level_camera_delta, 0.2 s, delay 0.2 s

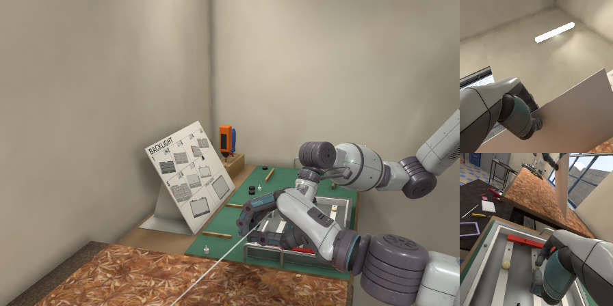R 194 574 1079, 0 100 0, -64 -1 -77, 1, tips 24 42 133, 27 72 135, 9 55 78. L 37 348 697, -73 50 47, 42 87 -27, 0, tips 22 -46 152, 29 -63 153, 5 -62 152. Base. Camera 599, 0 28 96, 100 1 0

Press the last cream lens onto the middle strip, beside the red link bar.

R500501500500500500506t500496500i500505500m500500501 L500500500500500500500t505477491i500522489m501508495 B500500500
